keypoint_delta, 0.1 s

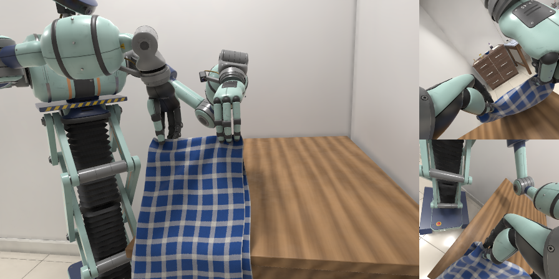R -121 162 662, 1 95 -31, 18 30 94, 0, tips 14 32 125, 21 46 124, 3 48 126, -13 47 122. L 22 161 636, -5 97 -23, 15 23 96, 0, tips 15 -47 124, 20 -60 125, 4 -56 125, -13 -52 122. Camera 1117, -2 25 97, 100 8 0

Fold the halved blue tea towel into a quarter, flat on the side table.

R507522532501506515499502507t506542480i496478488m502488493r500501500 L507523536500502507500503506t505464479i500521491m501512494r500500500
